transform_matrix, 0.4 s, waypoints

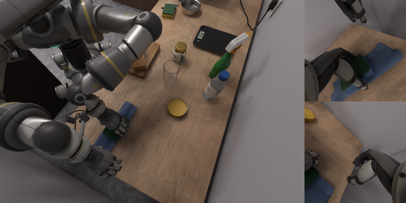R 839 129 102, 0 0 -100, 71 70 0, 39, tips 12 14 105, 18 65 105, 3 66 105, -10 66 102, -23 68 92. L 722 153 30, 0 -1 -100, -76 -65 0, 79, tips 12 7 104, 17 -85 105, 3 -85 105, -11 -86 102, -23 -84 88. Camera 925 237 632, -40 15 -90, 32 95 1
right matrix: -0.701 0.713 0.003 0.839 0.713 0.701 0.002 0.129 -0.001 0.003 -1.000 0.102; gripper: 0.039; thumb: 0.012 0.014 0.105; index: 0.018 0.065 0.105; middle: 0.003 0.066 0.105; ring: -0.010 0.066 0.102; little: -0.023 0.068 0.092
left matrix: 0.647 -0.762 0.004 0.722 -0.762 -0.647 -0.011 0.153 0.011 0.004 -1.000 0.030; gripper: 0.079; thumb: 0.012 0.007 0.104; index: 0.017 -0.085 0.105; middle: 0.003 -0.085 0.105; ring: -0.011 -0.086 0.102; little: -0.023 -0.084 0.088

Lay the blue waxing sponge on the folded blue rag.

right matrix: -0.701 0.713 0.003 0.839 0.713 0.701 0.002 0.129 -0.001 0.004 -1.000 0.102; gripper: 0.040; index: 0.018 0.066 0.105; middle: 0.003 0.065 0.105; ring: -0.010 0.065 0.102; little: -0.023 0.068 0.091
left matrix: 0.647 -0.762 0.005 0.716 -0.762 -0.647 -0.011 0.158 0.011 0.003 -1.000 0.082; gripper: 0.081; thumb: 0.012 0.008 0.104; index: 0.017 -0.086 0.105; middle: 0.003 -0.086 0.105; ring: -0.011 -0.087 0.102; little: -0.023 -0.086 0.087
